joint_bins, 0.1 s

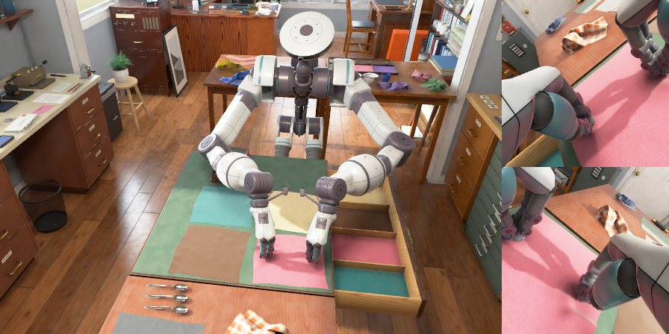R joints 97 23 -53 74 40 -70 28, 976 -78 820, 4 1 -100, 98 19 4, 0, tips 21 55 153, 30 64 155, 6 60 154. L joints 108 28 -74 74 51 -62 39, 975 88 821, 4 -1 -100, -99 17 -4, 0, tips 21 -56 153, 31 -65 155, 8 -61 154. Torso joints 326. Base. Camera 1984 13 1849, -83 -12 -55, -14 99 0

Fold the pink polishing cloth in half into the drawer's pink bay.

128 128 128 129 128 127 128 0 128 128 128 128 128 128 128 128 128 129 128 128 129 128 127 128 0 128 128 128 128 128 128 128 128 128 128 128 128 128
